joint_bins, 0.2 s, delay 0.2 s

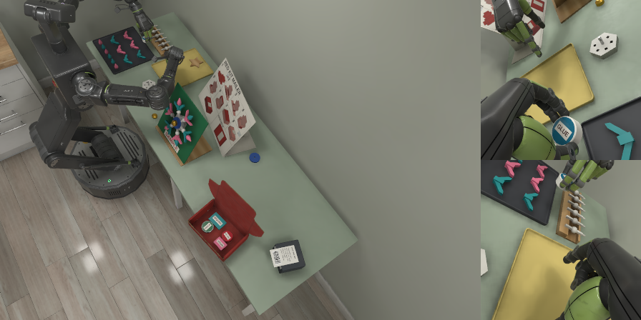R joints 101 47 -102 96 117 -53 -34, 490 -125 978, 0 0 -100, 25 97 0, 66, tips 15 -9 124, 15 102 125, 6 43 75, -10 40 66, -22 39 59. L joints 91 48 -86 96 114 -65 -40, 477 133 986, 0 0 -100, -11 99 0, 33, tips 16 -23 124, 23 -70 126, 6 -71 125, -10 -43 56, -22 -42 51. Torso joints 396. Base. Camera -84 -1359 2444, 34 33 -88, 81 -58 10

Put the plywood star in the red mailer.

128 117 124 114 117 137 154 146 128 130 128 128 126 128 128 128 127 128 128 128 128 128 128 128 128 128 128 128 128 128 48 127 128 129 128 128 128 128 127 128 128 128 128 128 128 128 128 128 128 128
